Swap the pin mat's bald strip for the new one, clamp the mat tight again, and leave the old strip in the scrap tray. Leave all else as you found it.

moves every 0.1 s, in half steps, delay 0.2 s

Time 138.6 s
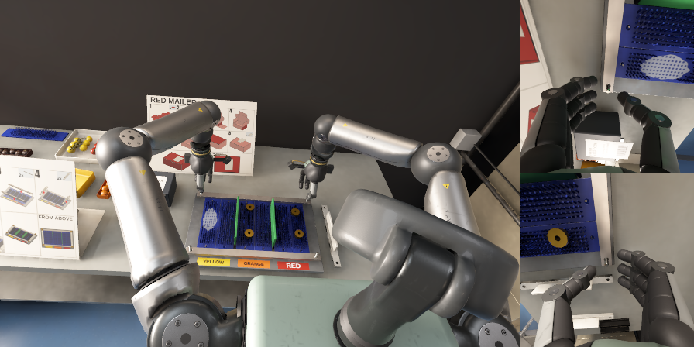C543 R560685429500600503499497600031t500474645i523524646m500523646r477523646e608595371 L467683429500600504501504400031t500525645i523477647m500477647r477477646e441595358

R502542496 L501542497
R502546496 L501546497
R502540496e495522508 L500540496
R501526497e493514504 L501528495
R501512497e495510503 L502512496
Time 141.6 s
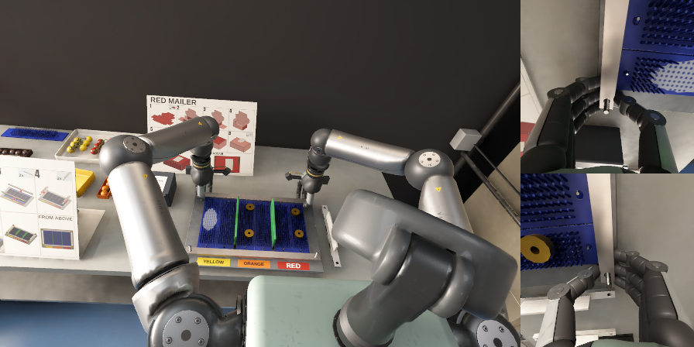C543 R560698429500600503499497600017t500482644i523517646m500516646r477516646e608601373 L467696429500600504501504400017t500517645i523483647m500483646r477483646e440600360

R502448496 L503452498
R504428495 L507434496500500500500
R516428492 L520436495
R536448490 L542454492e526476505
R562472486 L567476488e533484513
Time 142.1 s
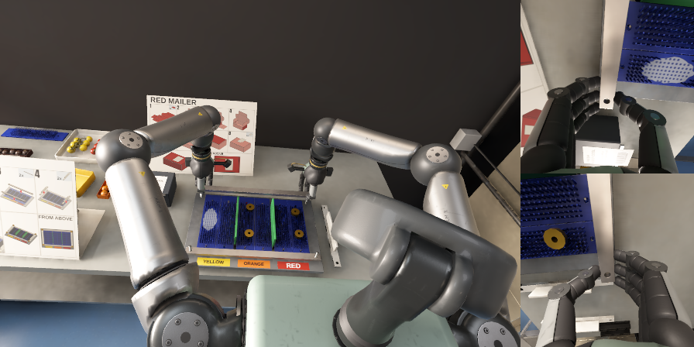C543 R560686429500600504498496600017t500482644i523517647m500517647r477516647e609596371 L467685429500600504502504400017t500517645i523484647m500483646r477483646e441596358

R585488482 L589488484e539492519
R600496480 L603496481e544498523
R603500478 L604498480e549500524
R602500476 L602500479e552502525
R601498477 L598498481e557504524
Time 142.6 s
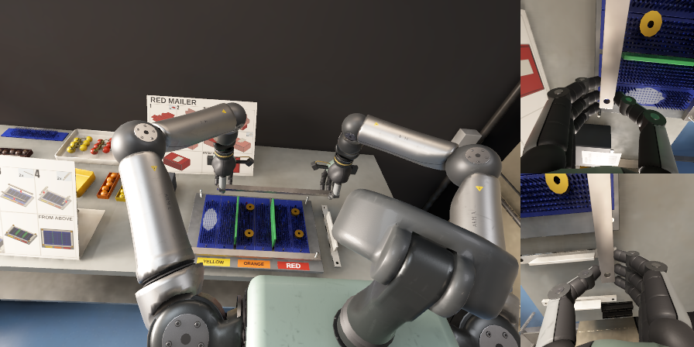C543 R581680425500600504499496600017t500482644i523517647m500517647r477516647e625591366 L488680425500600503501503400017t500517645i523484647m500483646r477483647e448592361

R601500477 L598498481e560504522
R601500477 L595498480e562504521
R602500479 L595498480e565504519
R602498479 L594498481e569504517
R602498476500502500500 L593498480e572506515
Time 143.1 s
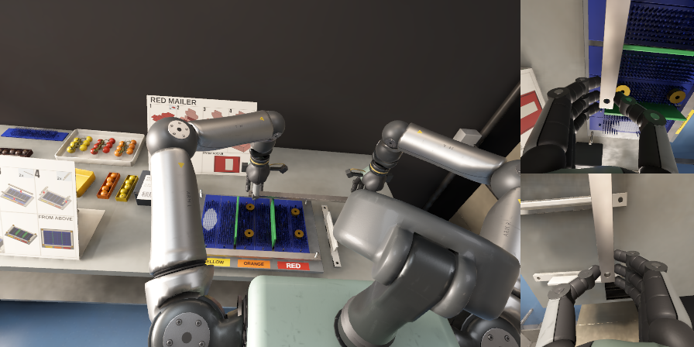C543 R609680420500600504499496600017t500482644i523517647m500517647r477516646e646591356 L516680420500600503501503400017t500517645i523484647m500483646r477483647e462592366

R602498476 L593498480e576504510
R601498477500500500500 L589498482
R602498479e537506464 L589498482
R600498480e532506467 L587498483
R602498479e530510468 L587498483
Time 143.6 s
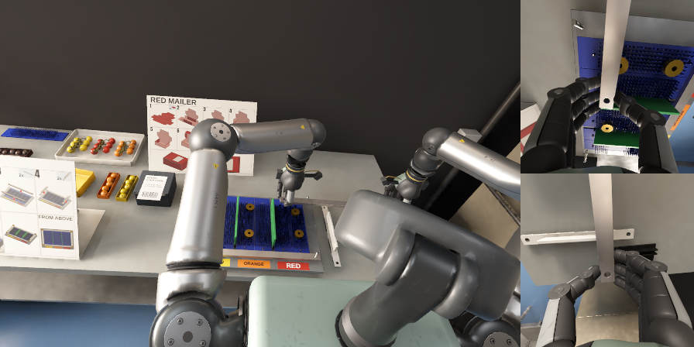C543 R637680415499600504499496600017t500482644i523517647m500517647r477516646e662593344 L543680415500600503501503400017t500517645i523484647m500483646r477484647e482592369

R590508479e523514477 L581504484
R572522485t500517493i500489496m500489496e517518485 L570512484
R543534490e510520497 L547524488
R518540494e505520504 L523538496
R502538499e501518509 L506540499
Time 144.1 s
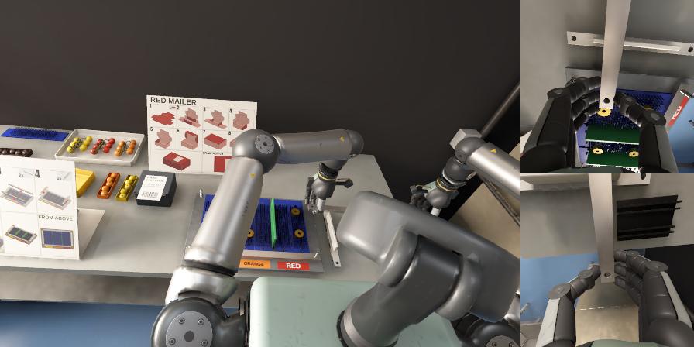C543 R659683411500600504499496600017t500482644i523517647m500517647r477516647e670596335 L565682411500600503501503400017t500517645i523484647m500483646r477484646e504595368

R495534499e499514510 L501534497
R495522499 L499522498
R495508499
hold
hold
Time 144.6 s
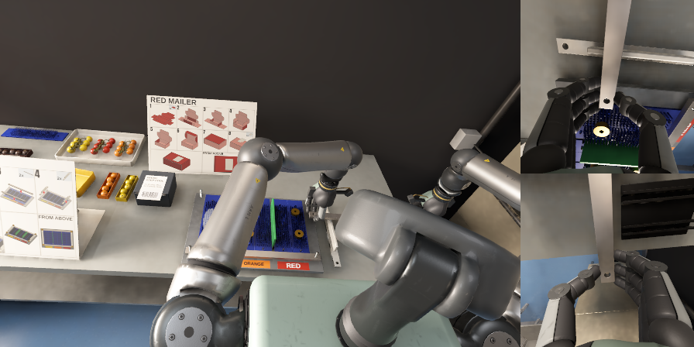C543 R662694410501600503499497600017t500482644i523517647m500516647r477516647e671600336 L568692411500600503501503400017t500517645i523484647m500483646r477484647e508601369

L499496498
R495498499 L499498498
R495502499 L499502498r500511496
R495504499 L499504498
R493504500 L499506498
R493504500e500514507 L498506497
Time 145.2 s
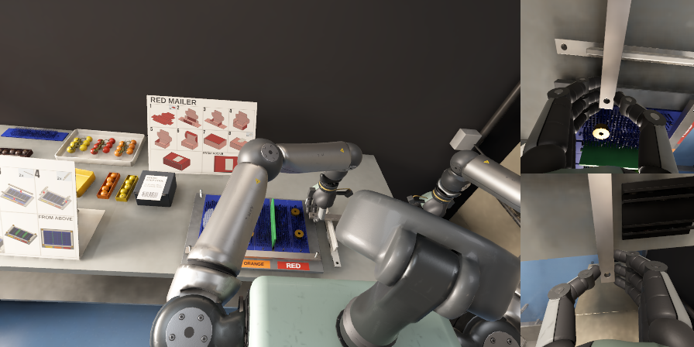C543 R663695410501600504500496600017t500482644i523517647m500516647r477516647e671600336 L569693410500600503501503400017t500517645i523484647m500483646r477484646e508602369

R498496497500500500500e497502507 L498496497
R496498498
hold
R495496499
hold
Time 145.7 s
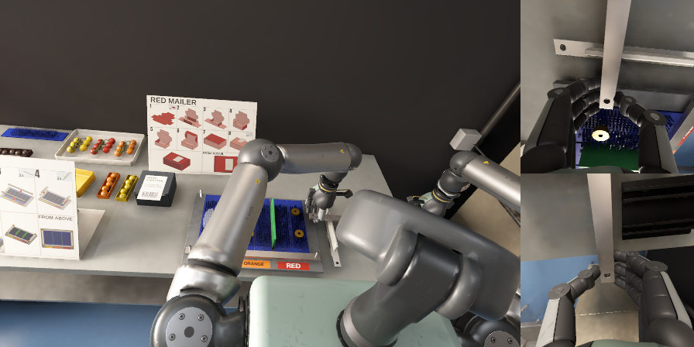C543 R663695410501600504500496600017t500482644i523516647m500516646r477516647e671601336 L569693410500600503501503400017t500518645i523484646m500483646r477484646e508602369

hold
R492496498501498502500t500514495i500491497m500492497r500492497 Lt500485494i500508497m500509497r500508497
R492498498501496502500t500505498i500497499m500497499r500497499 L499498498500502500500t500494498i500503499m500503499r500503499
R495498499t500499500i500501500m500501500r500501500 L499498498500504500500t500501500i500499500m500499500r500499500
R495494499500496500500 L499496498
R495480499500500500500i500501500m500501500r500501500 L499480498499500498500i500499500m500499500r500499500
R495460499t500500499m500501500r500501500 L498462497499498498500t500500499i500499500m500499500r500499500
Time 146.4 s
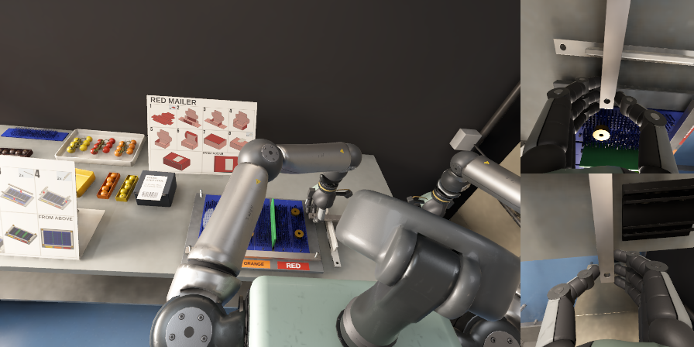C543 R662695410500600504498496600019t500481645i523517647m500517647r477516647e671601336 L569693410500600503500503400019t500519645i523483647m500483647r477483646e508602369

R494436494500500500500t500498500i500503500m500503500r500503500 L491442493502502499500t500502500i500497500m500497500r500497500
R488426491500494500500t500495500i500505500m500506500r500506500 L482438490500510500500t500506500i500495500m500495500r500495500
R468442486500476500500m500505500 L463452485500530500500
R447468478500454500500 L442476477500550500500t500504500
R426486470499436498500t500498500 L420490468500566500500e416466499
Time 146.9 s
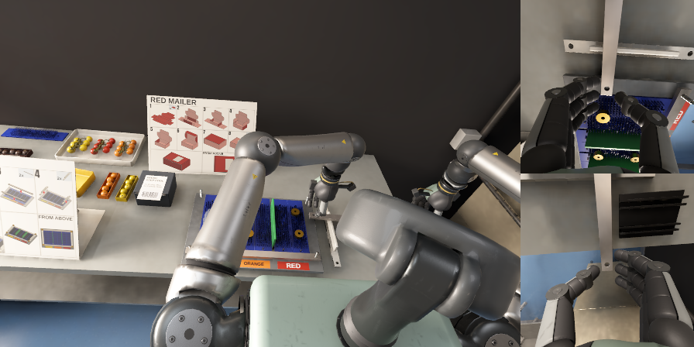C543 R662685410500600504497496600022t500480644i523520647m500519647r477519647e671597334 L568684410500600503498503400023t500520645i523481647m500480647r477481647e505596368

R411494465500422500500 L408496464500578500500e404464492
R402496461500414500500 L401498459497584499500e402470488
R401496459500412500500 L403498458497586499500e405472482
R403498458500412500500 L404498460500586500500
R405500461500414500500 L404498460500586500500
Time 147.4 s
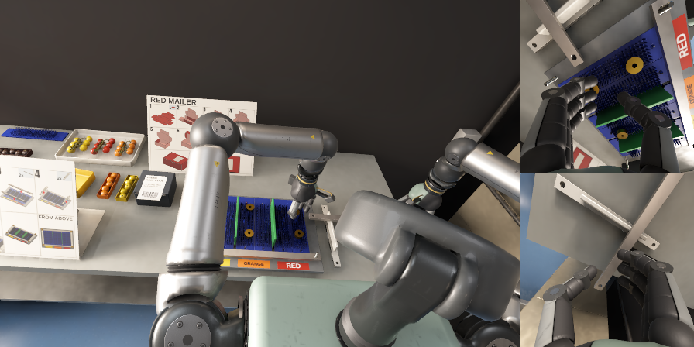C543 R641679402498600503438496578030t500475645i523523647m500523647r477523647e671593332 L546679402502600503437503422031t500525645i523477647m500477647r477477647e480586367

R402498461498412501500e469474526 L402498461498586501500
R402498461498414501500e462470530 L402498461498586501500
R402498461500414500500 L404498460497586499500
R402498461500414500500 L404500460498586501500e426486454
R401498459500412500500 L404500460500586500500e430488449
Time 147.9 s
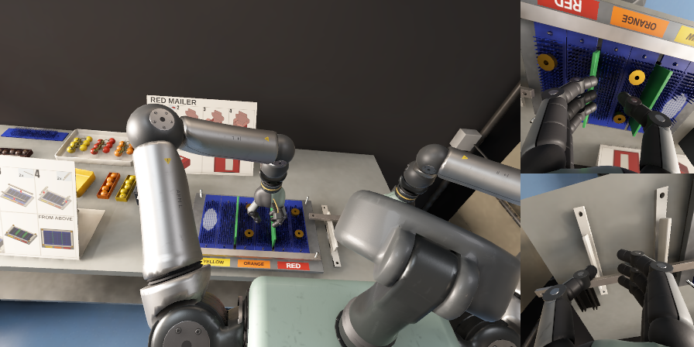C543 R614679391496600500400496505031t500475645i523523647m500523647r477523647e664587337 L520679391503600501400503494031t500525645i523477647m500477647r477477647e455580357

R401498459500412500500 L404498460500586500500e420510452
R402498461500414500500e440484543 L404498460498586501500e423520453
R402500461498414501500e432486543 L404498460498586501500e430512446
R406498463498414501500e425480538 L406498460498584501500e439508441
R408498464500418500500e420480534 L410498463498582501500e444512441
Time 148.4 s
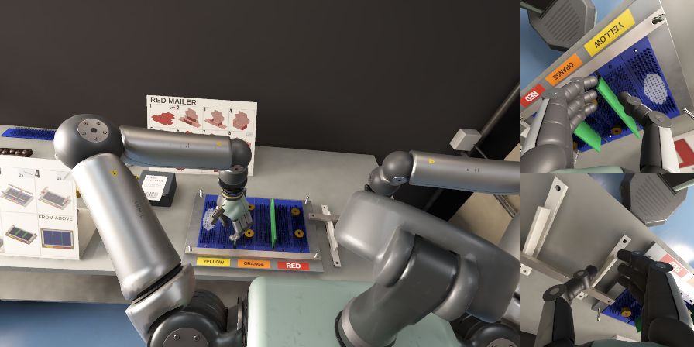C543 R589679381498600498424497435031t500475645i523523647m500523647r477523647e650580347 L496679381503600498422503562031t500525645i523477647m500477647r477477647e433580343

R419506467500428500500e425486531 L421502466500574500500e451516445
R437514472500442500500e438494525 L439508471500558500500
R463522485501464502500 L461516481499538503500
R487528494499486503500 L480520491499520503500
R501518497498496501500 L496512498
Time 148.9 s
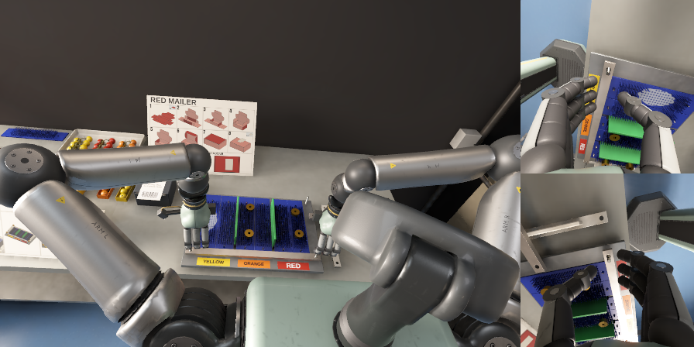C543 R563681371501600497494497400031t500475645i523523647m500523647r477523647e629576356 L470680371501600497490503599031t500525645i523477647m500477647r477477647e417584327

hold
R501498497
hold
R501502497 L502502496
R502514499 L503514498e497516511
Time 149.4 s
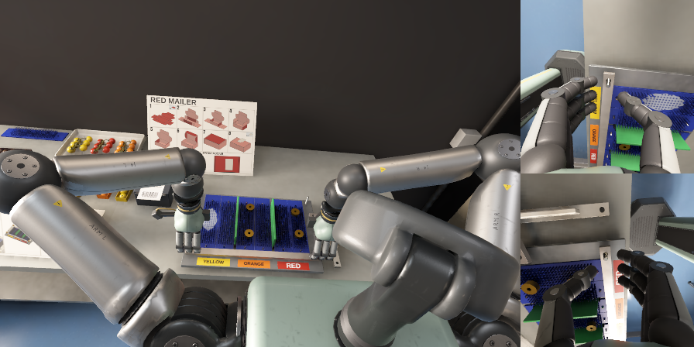C543 R561685370500600496501496400031t500475645i523523647m500523647r477523647e627578358 L467683370500600496498504600031t500525645i523477647m500477647r477477647e415586326

R503528501 L503528498e494530517
R503540501 L503540501e493534520
R504546500 L502546499e496532521
R503542498 L503540498e497530518
R503528498 L502528496e498524513
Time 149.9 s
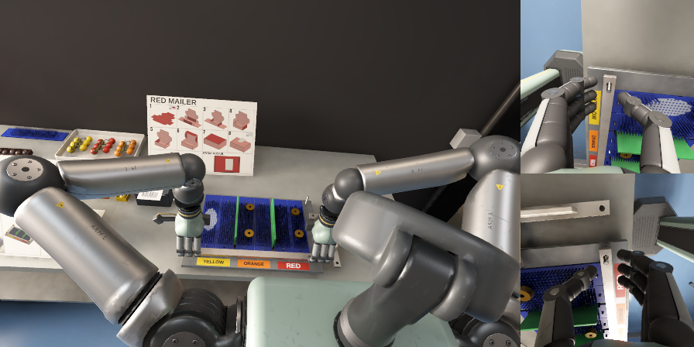C543 R561689370500600496501496400031t500475645i523523647m500523647r477523647e626581361 L467688370500600496498504600031t500525645i523477647m500477647r477477647e414591329

R501514497 L502514496e500514507
hold
L502500496500502500500
hold
hold
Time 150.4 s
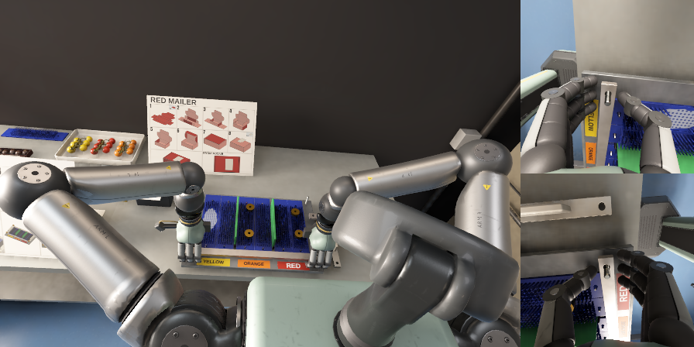C543 R561697370500600496501496400031t500475645i523523647m500523647r477523647e624585363 L468696370500600497498503600031t500525645i523477647m500477647r477477647e414596331

Rt500501500i500498500m500498500r500498500 Lt500499501i500502500m500502500r500502500
R503498498t500504500i500494500m500495500r500495500 Lt500496501i500506500m500505500r500505500
Rm500495500r500495500 Lt500496500m500505500r500505500
Rt500504500i500494500m500495500r500495500 Lt500495500i500506500m500505500r500505500
Rt500504500i500494500m500495500r500495500 Lt500494500i500506500m500505500r500505500
Rt500504501i500494500m500495500r500495500 Li500506500m500505500r500505500
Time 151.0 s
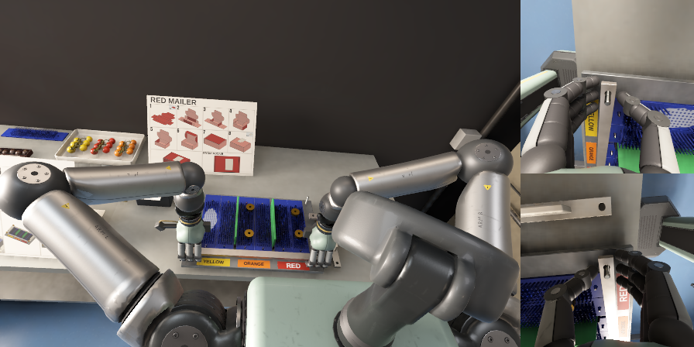C543 R561697370500600496501496400025t500478645i523519647m500520647r477520647e624585363 L468696370500600497499503600026t500523645i523481647m500480647r477480647e414596331

Rt500499501i500499500m500494500r500499500 L501500497t500499500i500501500m500506500r500506500
Rt500504499i500497499m500498499r500498499 Lt500495498i500503498m500502499r500502499
Rt500512495i500493497m500495497r500494497 Lt500488495i500507497m500505498r500505498
Rt500519492i500490496m500492496r500491497 Lt500481492i500510496m500508496r500508496
R502496499t500519492i500490496m500491497r500491497 L501496497t500480491i500511496m500509496r500509496
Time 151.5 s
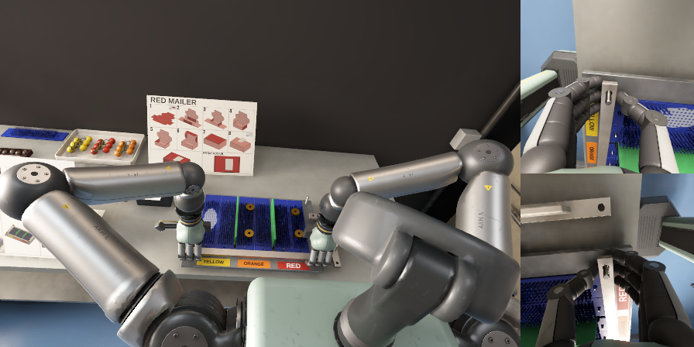C543 R561697370500600496501496400019t500479645i523516647m500516647r477516647e624585363 L468696370500600497499503600019t500521645i523484647m500484647r477484647e414596331

R501482497t500519492i500489496m500490497r500490497 L501482497m500509496r500510496
R501462497 L502464499t500481492
R503438498 L506442499
R509426499e518458468 L511430498
R527440502e532466467 L530442503
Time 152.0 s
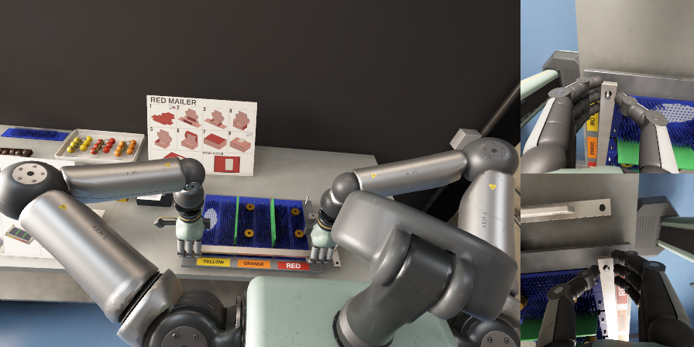C543 R561693370500600496501496400017t500481645i523515647m500516647r477516647e625583362 L467693370500600496499504600017t500519644i523485647m500485646r477485646e413595330

R551460507e547482470 L553464510
R575482513e565498468 L577484517
R592496517e573508466 L594494521
R600500519501500502500e576512459 L600496519
R602498518e574514456 L600496519
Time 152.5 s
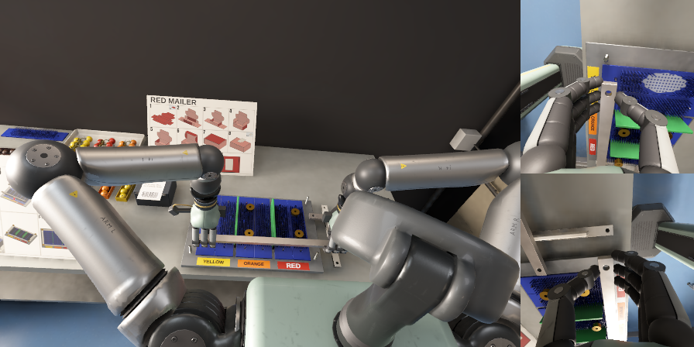C543 R574680373500600496501496400017t500481645i523515647m500516647r477516647e637576353 L480681373500600496499504600017t500519644i523485647m500485646r477485646e420587335

R601498517500500500500e568518457 L597498519
R601498517e560518457 L596498517
R599500518e556520457 L595498518
R602500518e552520458 L596498520
R601498517500500500500e545520459 L594500521
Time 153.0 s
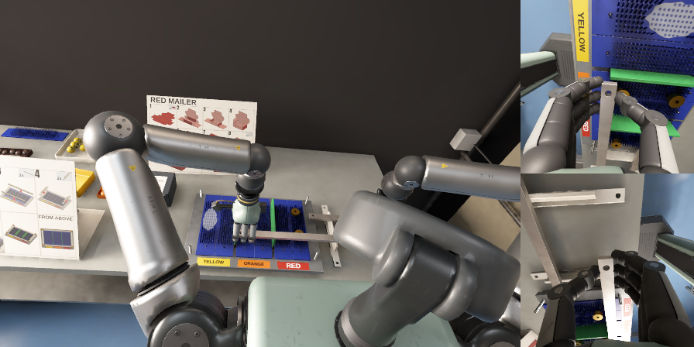C543 R602680379500600496501496400017t500481645i523515647m500516647r477516647e657580340 L508680378500600496499504600017t500519644i523485647m500485646r477485646e442582352

R599498518e538520463 L593500519
R601498517e534522468 L593498519
R598498516e527520472 L588498519501498502500
R599498518e522516475 L591498520
R597498519e518514480 L588498519
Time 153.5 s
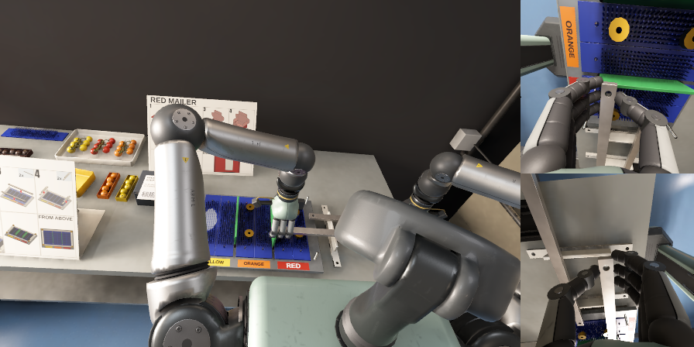C543 R630680385499600496501496400017t500481645i523515647m500516647r477515647e669586329 L535680384500600496499504600017t500519644i523485647m500485646r477484646e467581362

R597496519502500499500e513512487 L587498520
R594500516e510516494 L584500520
R576514515e508522502 L574508519
R556530511e507526508 L559520516
R529538506 L534532510
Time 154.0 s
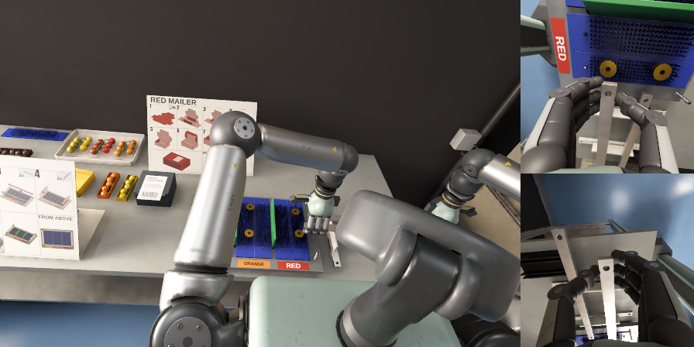C543 R656681390499600497501497400017t500481645i523515647m500516647r477515647e675591323 L562681389499600495499504600017t500519644i523485647m500485646r477484646e493584365

R507540500e504526511 L514540503
R496534500e506530510 L503538501
R493528500 L500528500
R493514500 L499514498
hold
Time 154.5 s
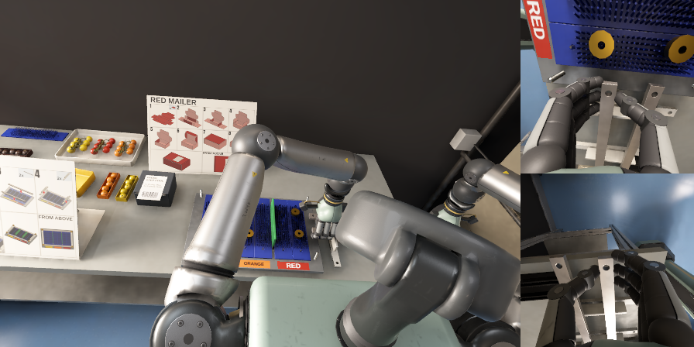C543 R663691391500600496501496400017t500481645i523515647m500516647r477515647e677598324 L569690392499600496499504600017t500519644i523485647m500485646r477484646e504591366

R492496498
hold
hold
R493500500 L499500498
R493504500e500510507 L499504498
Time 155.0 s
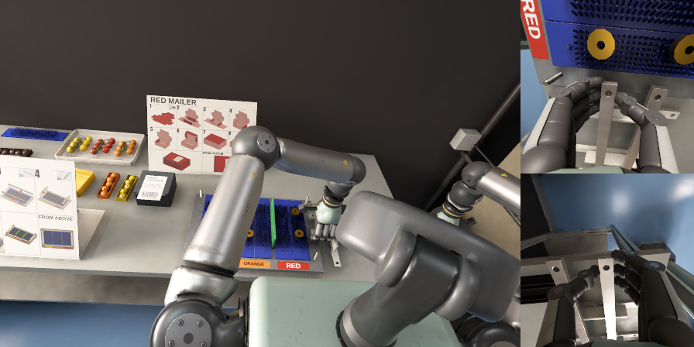C543 R663694391500600497501497400017t500481645i523515647m500516647r477515647e678600324 L569692391499600496499504600017t500519644i523485647m500485646r477484646e504592367

R492506498e503516505 L499506498
R492506498e501514506 L499506498
R493504500 L499506498
R496496498 L499496498
hold
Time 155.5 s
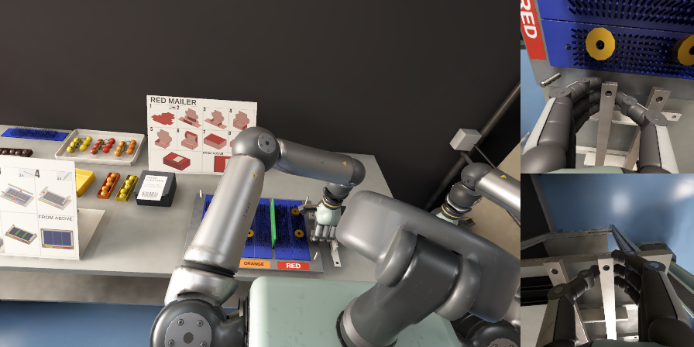C543 R663695391500600497501497400017t500481645i523515647m500515647r477515647e678602324 L569694391499600496499504600017t500519644i523485646m500485646r477484646e504593367

hold
hold
hold
hold
E507500
E528500
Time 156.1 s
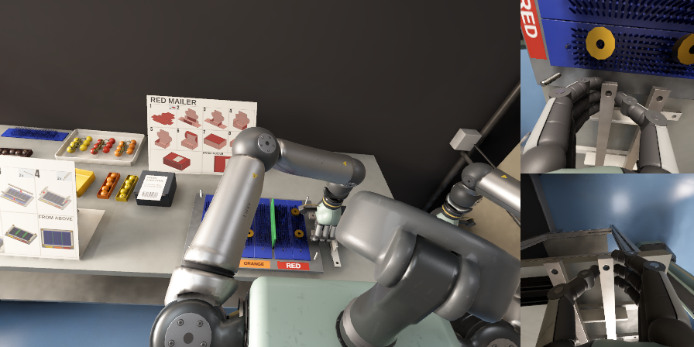C543 R663695391500600497501497400017t500481645i523515647m500515647r477515647e678602324 L569693391499600496499504600017t500519644i523485647m500485646r477484646e504593367

E558501
E591501
E619501
E639501
E646502
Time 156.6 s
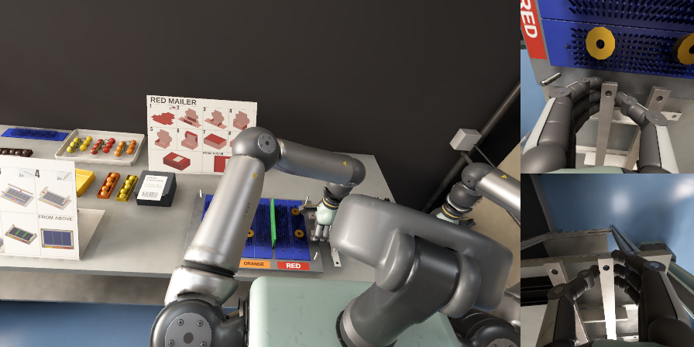C543 R663695391500600497501497400017t500481645i523515647m500515647r477515647e678602324 L569693391499600496499504600017t500519644i523485647m500485646r477484646e504593367

E641502
E625502
E598501
E562500
hold
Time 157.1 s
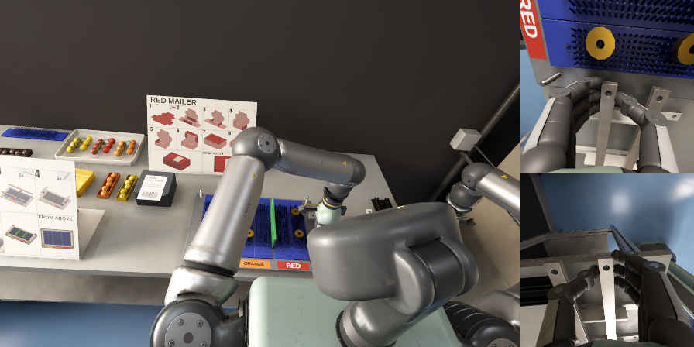C543 R663695391500600497501497400017t500481645i523515647m500515647r477515647e678602324 L569693391499600496499504600017t500519644i523485647m500485646r477484646e504593367

hold
hold
hold
hold
hold
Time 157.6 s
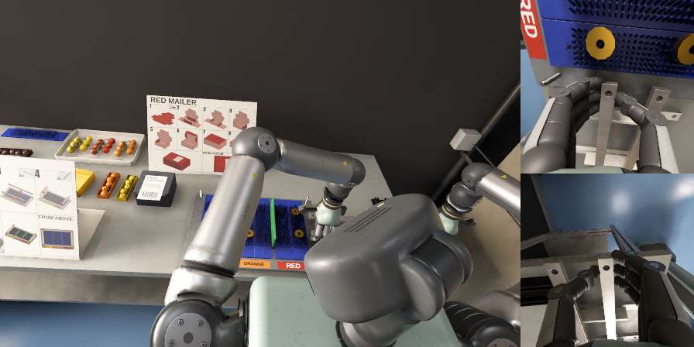C543 R663695391500600497501497400017t500481645i523515647m500515647r477515647e678602324 L569693391499600496499504600017t500519644i523485647m500485646r477484646e504593367

R490496500500498500500t500517493i500490497m500491497r500492497 Lt500484494i500509497m500508497
R490498500t500508497i500496499m500496499r500496499 L498498499500502500500t500493498i500504499m500504499r500505499
R493498500502496501500t500499500i500499500m500501500r500501500 L498498499500504500500t500501500i500499500m500499500r500499500
Ri500501500 L498496499
R493496500500500500500m500501500r500501500 L498482499500498500500m500499500r500499500
R493494500500504500500t500500499i500501500m500501500r500501500 L496462499t500500499i500499500m500499500r500499500
R496490499t500499500i500501500m500502500r500502500 L493440500t500501500i500498500m500498500r500498500
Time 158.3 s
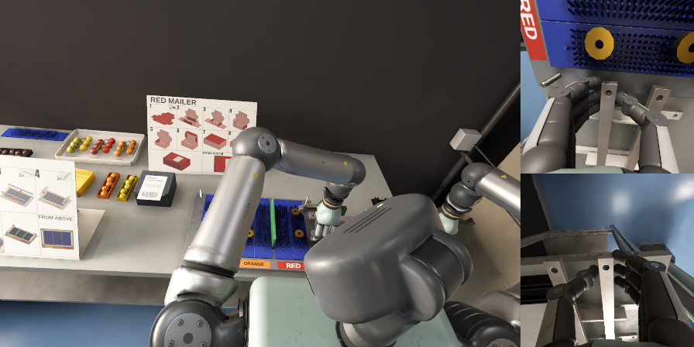C543 R663695391500600497503497400020t500479645i523516647m500517647r477516647e678602324 L569693391499600496500504600020t500521645i523484647m500483646r477483647e505593367

R497488498t500494500i500506499m500506500r500507500 L488430496500502500500t500506500i500492500m500494500r500493500
R498486496t500493500i500506499 L469444495500514500500t500510501i500489500m500490500r500490500
R498486496t500496500 L445466494500526500500t500511501i500489500m500489500r500489500
R496484499t500499500 L420484494500536500500t500507500r500493500
R496482499t500501500 L405494495501544498500
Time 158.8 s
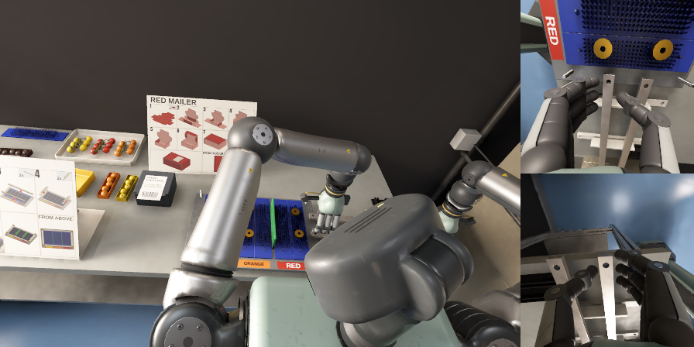C543 R662693391500600497501497400028t500475645i523521647m500521647r477522647e678602324 L566680391499600496504504600029t500525645i523478647m500478647r477477647e501585364

R497482498 L399500493501550498500e419472488
R498480496 L398498490500550500500
R500478497 L397498491500550500500
R500476497 L397498491501548498500
R498476499 L397500491501548498500
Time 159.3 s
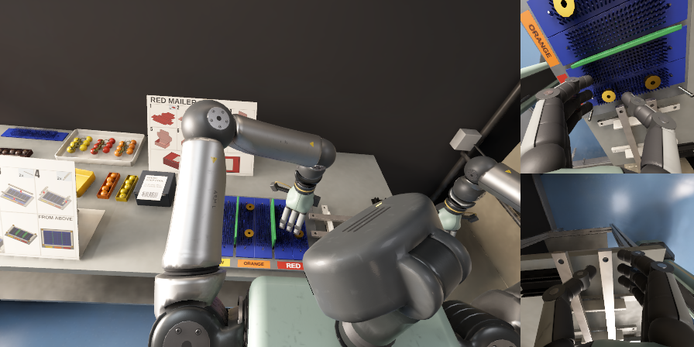C543 R662689391500600497501497400031t500474645i523524647m500523647r477524647e678601323 L541678390498600498544503590044t500531645i523470647m500470647r477470647e479577361

R497476498e492484504 L399500493500550500500e429484468
R498478499 L399498493500550500500e430488466
R500480497 L399498493500548500500e418506470
R500482497 L397498491500548500500e409528472
R497484498 L397500491498550499500e412530468
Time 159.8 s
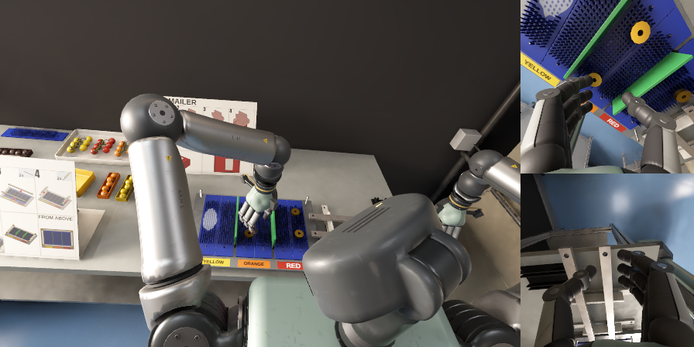C543 R662683392500600497501497400031t500475645i523524647m500523647r477524647e678598323 L513678388499600500580501559044t500532645i523470647m500470647r477470647e456573353

R497486498 L399500493498550499500e417532464
R498486499 L404500492500546500500e426532463
R498488499 L417506491500540500500
R500490497 L436512493500532500500
R500494497 L464522496500518500500
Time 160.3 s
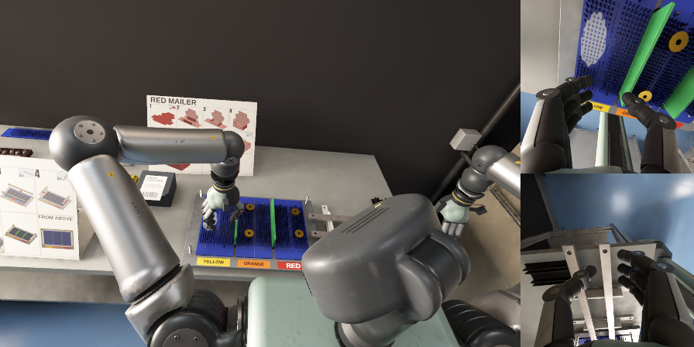C543 R662680391500600497501497400031t500475645i523524647m500523647r477524647e677596322 L488678387500600500598500521044t500532645i523470647m500470647r477470647e431581342

R500496497 L484528498500508500500
L496518499
hold
hold
hold
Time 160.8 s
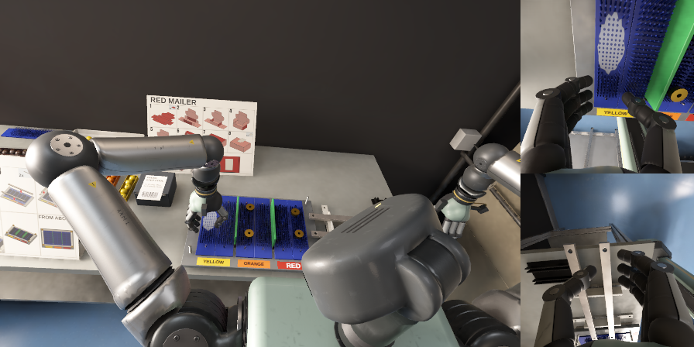C543 R662678391500600497501497400031t500475645i523524647m500523647r477524647e677595322 L476683386500600500600500501044t500532645i523470647m500470647r477470647e425585339

hold
R498498499
L498500499
R497496498
hold
hold
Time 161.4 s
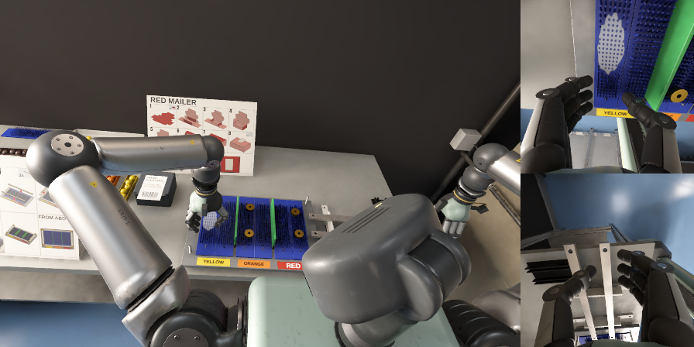C543 R662678392500600497501497400031t500475645i523524647m500523647r477524647e677595322 L476683386500600500600500501044t500532645i523470647m500470647r477470647e425585339

L498498499
L498502499
L500516497
L498532496e498524516
L498538496e494536518
L498538496e498530516
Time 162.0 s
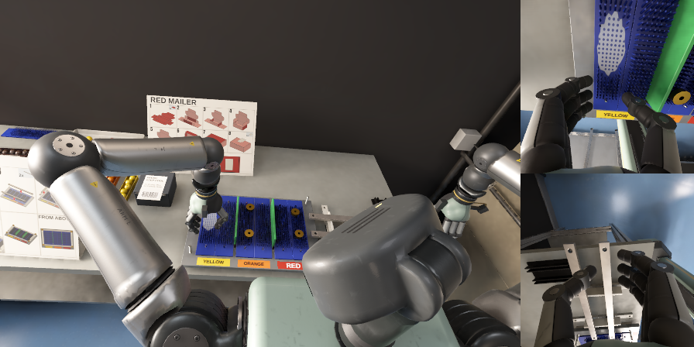C543 R662678391500600497501497400031t500475645i523524647m500523647r477524647e677595322 L476686386500600500600500501044t500532645i523470647m500470647r477470647e425586340

L500530497e502520514
L500522497e502516511
L500522497t500502501e502518511
R498500499 L497526498e502520511
L495524496t500505502e503518512
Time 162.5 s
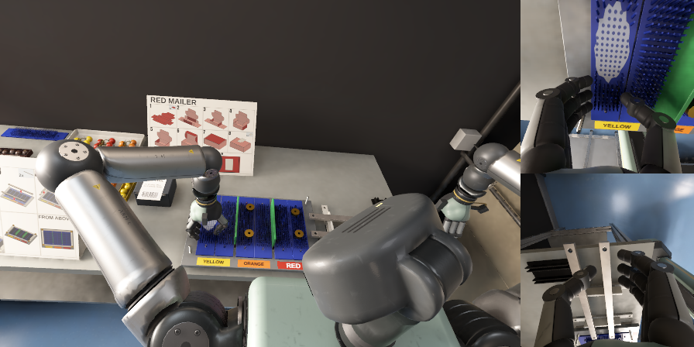C543 R662677391500600497501497400031t500475645i523524647m500523647r477524647e677595322 L477693386501600500600499501041t500529643i523470647m500470647r477470647e424592342

Lt500506503
Lt500507503
Lt500508503
Lt500509504
L498516496t500507503i500501500r500501500
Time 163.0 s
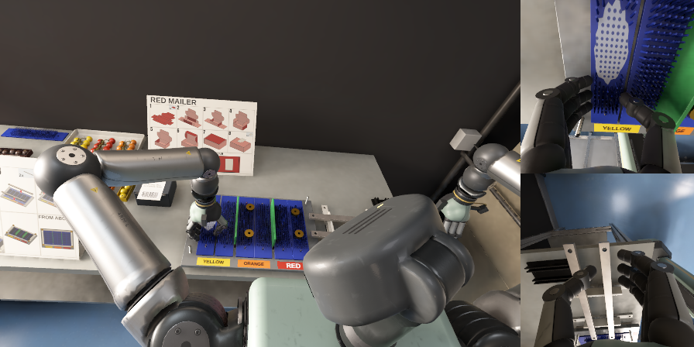C543 R662678391500600497501497400031t500475645i523524647m500523647r477524647e677595323 L477695386502600501600498501040t500527643i523470647m500470647r477470647e422595342

Lt500504502i500505500m500504500r500505500
L498516496498500506500t500503501i500506500m500505500
Li500506500m500505500r500505500
Li500506500m500505500r500506500
Lt500501501i500502500m500501500r500501500
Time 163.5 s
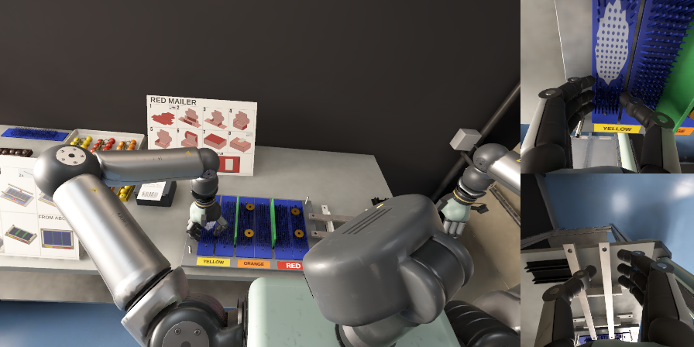C543 R662678391500600497501497400031t500475645i523524647m500523647r477524647e677595323 L476695387502600500600498501037t500527644i523474647m500473647r477474647e422595342

Lt500489498i500507498m500506499r500507498
Lt500478493i500513496m500511497r500512496
Lt500472489i500517494m500515495r500516494
L498506496502500504500r500516495
L498494496505500504500m500515495r500516495
L498480496504500501500t500476491m500514496
